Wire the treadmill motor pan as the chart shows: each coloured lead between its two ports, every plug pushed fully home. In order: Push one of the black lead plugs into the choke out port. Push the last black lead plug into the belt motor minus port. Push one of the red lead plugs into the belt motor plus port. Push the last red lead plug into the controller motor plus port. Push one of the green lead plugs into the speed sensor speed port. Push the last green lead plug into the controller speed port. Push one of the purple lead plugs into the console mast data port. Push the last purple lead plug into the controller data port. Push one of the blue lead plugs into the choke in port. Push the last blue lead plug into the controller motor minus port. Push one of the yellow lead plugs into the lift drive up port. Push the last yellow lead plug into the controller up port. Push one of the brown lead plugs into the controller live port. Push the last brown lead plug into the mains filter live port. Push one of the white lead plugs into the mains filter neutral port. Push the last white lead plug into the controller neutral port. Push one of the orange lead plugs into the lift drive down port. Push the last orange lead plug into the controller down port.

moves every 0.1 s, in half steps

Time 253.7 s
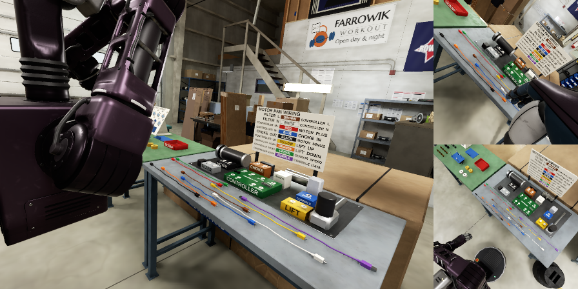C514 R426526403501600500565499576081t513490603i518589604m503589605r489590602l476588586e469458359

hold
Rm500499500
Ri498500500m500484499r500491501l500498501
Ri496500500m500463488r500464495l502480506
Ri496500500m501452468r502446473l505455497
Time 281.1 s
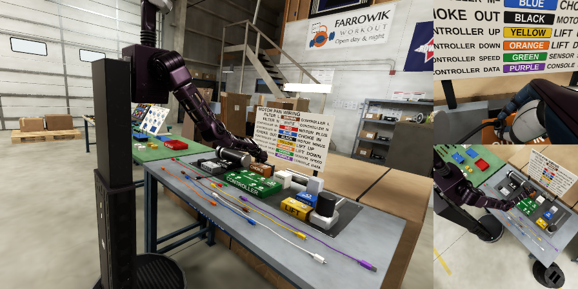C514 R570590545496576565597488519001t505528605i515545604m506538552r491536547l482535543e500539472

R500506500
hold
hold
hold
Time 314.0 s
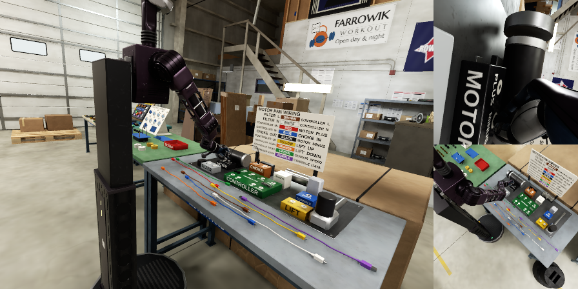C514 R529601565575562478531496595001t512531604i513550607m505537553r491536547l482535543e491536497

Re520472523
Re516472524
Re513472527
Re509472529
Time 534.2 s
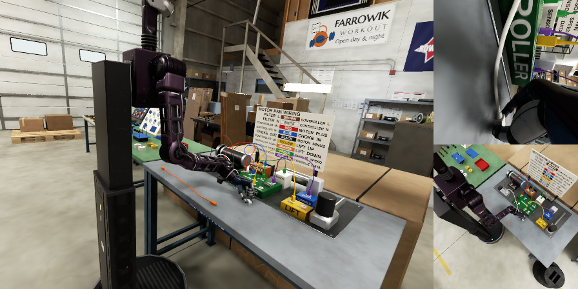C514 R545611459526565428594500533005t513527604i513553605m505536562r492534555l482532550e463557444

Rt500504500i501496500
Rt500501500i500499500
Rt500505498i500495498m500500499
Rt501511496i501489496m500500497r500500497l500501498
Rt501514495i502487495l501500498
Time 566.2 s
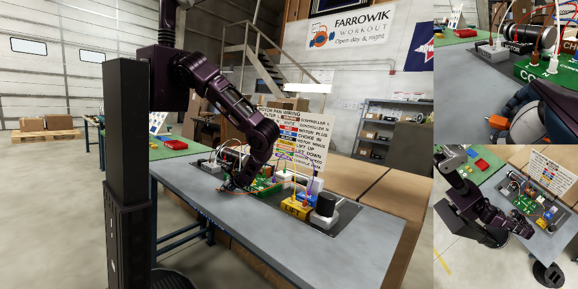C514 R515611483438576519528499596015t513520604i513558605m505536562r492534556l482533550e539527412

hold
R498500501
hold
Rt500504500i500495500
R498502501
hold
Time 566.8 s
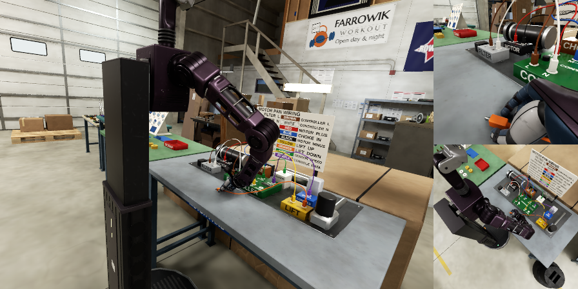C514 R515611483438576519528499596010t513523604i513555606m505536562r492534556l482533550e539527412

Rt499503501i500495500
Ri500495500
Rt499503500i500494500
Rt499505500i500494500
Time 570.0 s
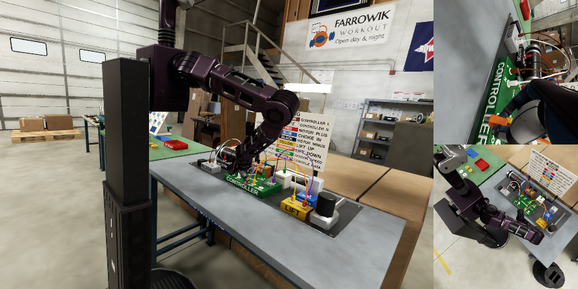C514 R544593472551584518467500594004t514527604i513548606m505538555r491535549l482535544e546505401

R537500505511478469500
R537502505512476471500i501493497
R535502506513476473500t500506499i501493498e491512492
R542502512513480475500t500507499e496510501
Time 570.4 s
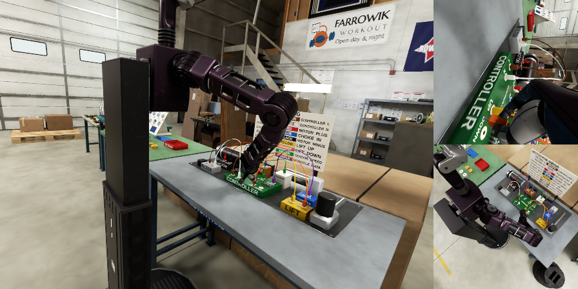C514 R552593473562571534452500588004t514527604i513548605m505538555r491535549l482535544e544507399

R547502523510484480500i501494498
R547504531507490489500
R542502533
R526500521t501506498i501493498r500500501
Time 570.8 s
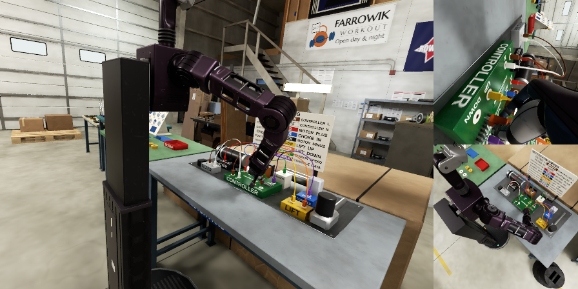C514 R561593479564565541447499585004t514527605i513549605m505538555r491535549l482535544e545510402

hold
hold
hold
hold
Rt500508498i501492498
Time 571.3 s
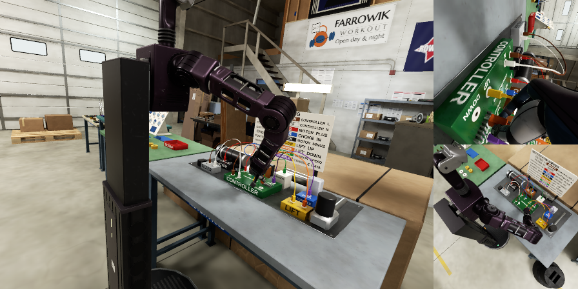C514 R562593479564565541447499585004t514527605i513548606m505538555r492535549l482535544e545510403

Rt500509497i501491497m500500499r500500499
hold
Rm500500498r500501498l500500499
hold
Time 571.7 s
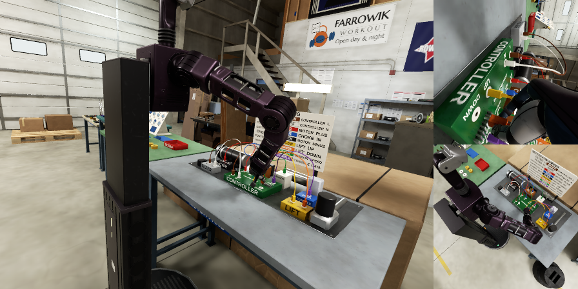C514 R562593479564565541447499585004t514527604i513548606m505538554r492536548l482535544e545510403

hold
R499504503503500501500
R499508504505500503500
R497508505505500503500
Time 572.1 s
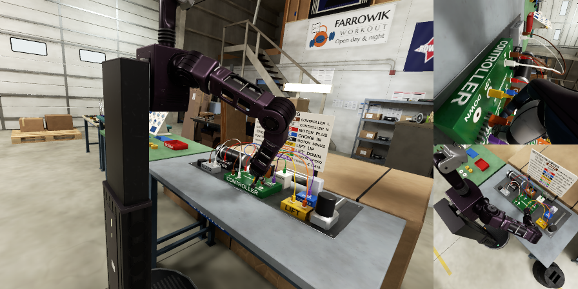C514 R562594480564565542447497585004t514527604i513548606m505538553r492536547l481535543e545510403

R497508503505500503500
R497510503503500503500
R496514501
R496512501
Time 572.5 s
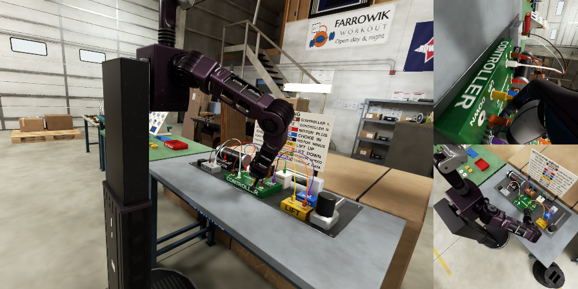C514 R562597480562565543447494585004t514527604i513548606m505538553r492536547l481535543e545512405

R496510501
R499508503
R499508503
Rt502510497i502490496
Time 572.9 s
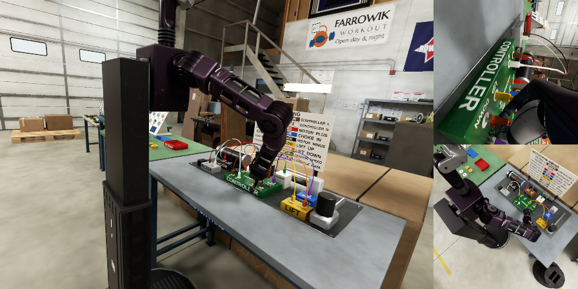C514 R562598480563565544447494585003t512527604i513548606m505538553r492536547l481535543e545513406

Rt503512497i502488496
Rt504513496i503486495
Rt504515495i503485494
Rt504517494i503482492
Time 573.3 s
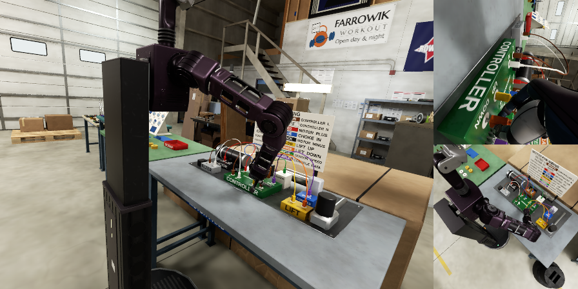C514 R562598480563565544447494585002t513528604i515548606m505538553r492536547l481535543e545514406

Rt504518494i502480491
hold
Rt505518493
Ri503481491
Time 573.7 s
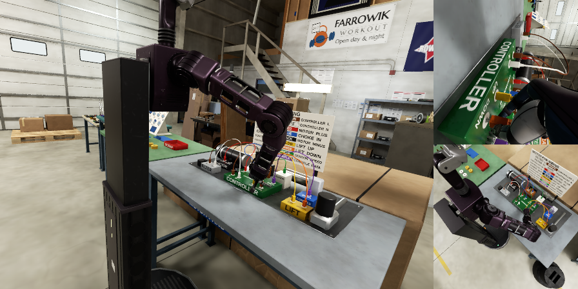C514 R562598480563565544447494585002t513528604i514548606m505538553r492536547l481535543e545514406

Rt505521492i503479490
R498506501t505522491i504478489
R497510499
R499512496i504477489
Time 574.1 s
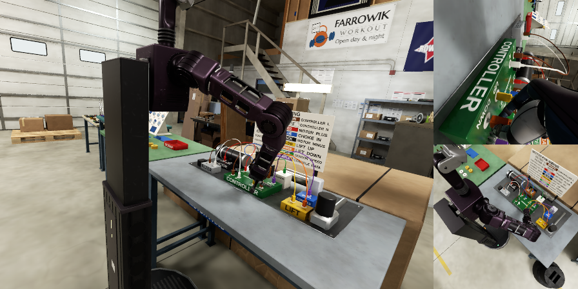C514 R562599480563564544447494585002t512528604i513548605m505538553r492536547l481535543e545514406

R499514496t506522491r500500499
R499516498
R499518498
R501518497
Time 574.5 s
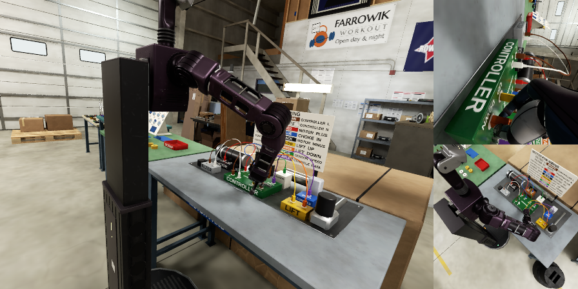C514 R562600480563564544447494585002t512529604i513548606m505538553r492536547l481535543e545515407

R501516497
hold
hold
R502512499493500498500t506516494i503482492
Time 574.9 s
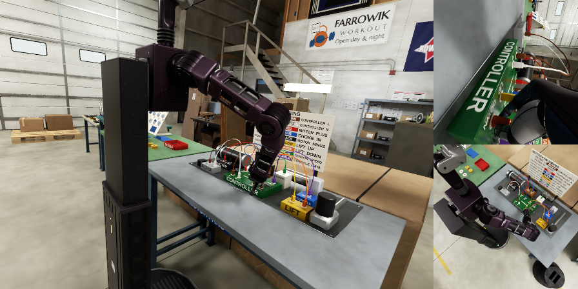C514 R562600480563564544447494585002t511529604i513548606m505538553r492536547l481535543e544515407

R499506498488500495500t502506499i501494498
R490496495t500499500i499501500
R479484486493500498500t500496500i497502499
R462462472t500495500i499504500
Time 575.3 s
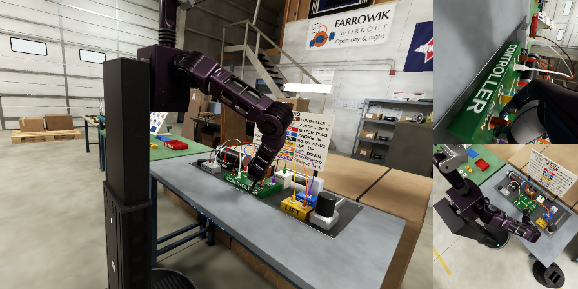C514 R560598478565565540447500585005t512527604i514551606m505538553r492536547l481535543e544514405

R450440459t501491500i499509499m500500502r500499503l500500501
R445428452499500503500t501494500i499508499m500499506l501498505
R448420449i499505499m500500505r500498506l500499503
R454418445499500504500t500499500m500500505l501498503
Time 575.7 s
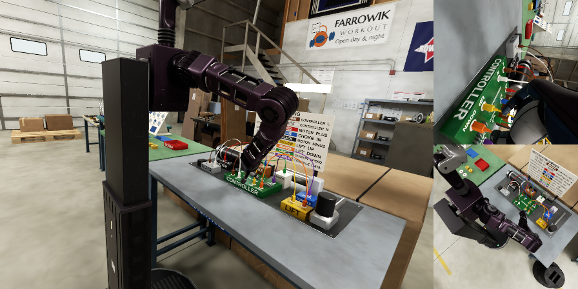C514 R549584467564566539447500585015t512520604i513559605m505537558r492534551l482533546e541504391

R457414444499500504500m500500504r500500503l501499502
R460416445497500505500m500500502r500500503l501499502
R461418447i500499500m500500502r500500502
R465426454499498503500l500500501
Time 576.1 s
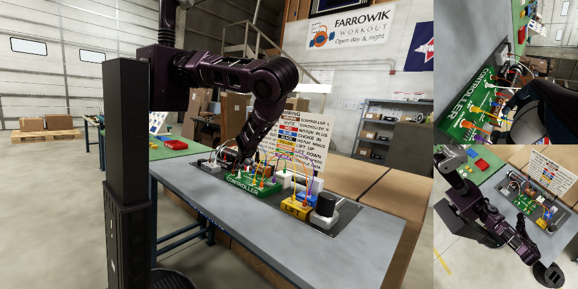C514 R541567456562568538448500585016t512520604i513559605m506537561r492534555l482532548e532489376

R473442467499498503500r500500501l500500501
R484466484m500500501
R495488497
Rl500501501
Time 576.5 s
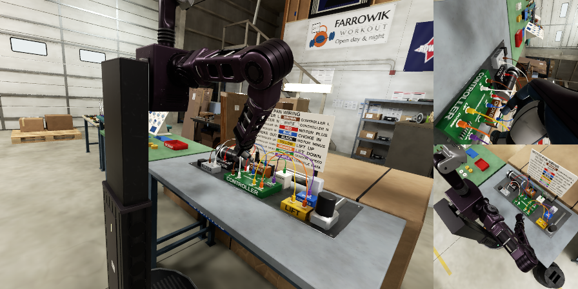C514 R538561452561569539447500585015t512520604i513558605m506537562r492534555l482532549e526481371

hold
hold
hold
hold
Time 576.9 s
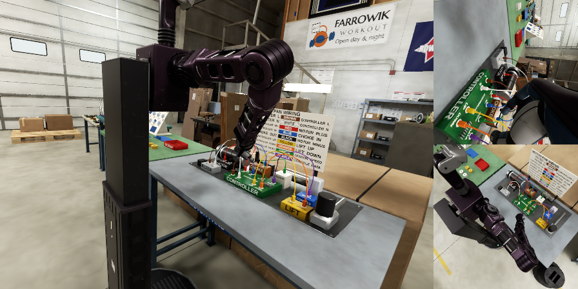C514 R538561452561569539447500585015t512520604i513558605m506537562r492534555l482533550e526481371

hold
R499500504
hold
hold
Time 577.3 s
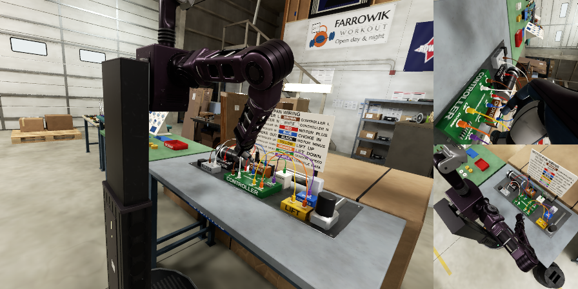C514 R538561452561569539447500585015t512520604i513558605m506537562r492534555l482533550e526481371

hold
hold
hold
hold
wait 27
done
